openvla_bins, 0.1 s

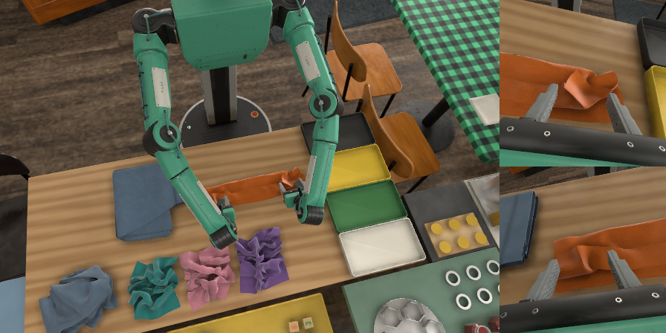R -131 135 1298, -22 -45 87, 97 -21 13, 69. L 162 69 1341, -22 -45 86, 97 -21 13, 70. Base. Camera 1293, 3 -41 -91

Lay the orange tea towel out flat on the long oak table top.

128 129 128 128 128 128 161 128 129 128 128 128 128 163 128 128 128
